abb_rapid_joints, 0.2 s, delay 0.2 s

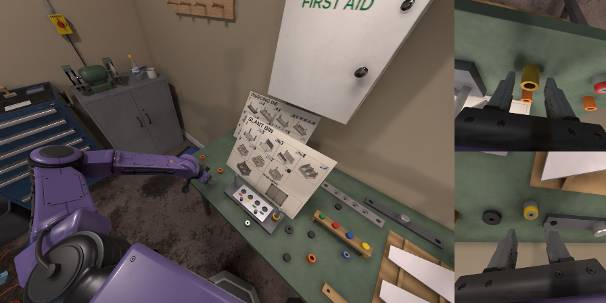R joints 99 67 37 43 -18 -49 -32, 540 -705 65, 47 -2 -88, 4 100 0, 44. L joints 98 72 52 117 -110 -44 49, 493 283 32, 44 -18 -88, 38 92 0, 48. Torso joints 784. Base. Head 23 46. Camera 124 31 681, 64 27 -72, 39 -92 0
T_ROB_R: MoveAbsJ [99.4,67.2,37.1,43.3,-17.9,-49.4,-32.3], vmax, fine, tool0;
T_ROB_R: g_MoveTo 43.8;
T_ROB_L: MoveAbsJ [98.3,72.4,52.2,117.3,-109.7,-44.2,48.6], vmax, fine, tool0;
T_ROB_L: g_MoveTo 47.9;
Set_torso [783.6];
Set_base [0.0,0.0,0.0];
Set_head [22.8,46.1];

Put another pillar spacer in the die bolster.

T_ROB_L: MoveAbsJ [98.7,72.6,52.2,117.6,-109.2,-44.7,48.5], vmax, fine, tool0;
T_ROB_L: g_MoveTo 17.2;
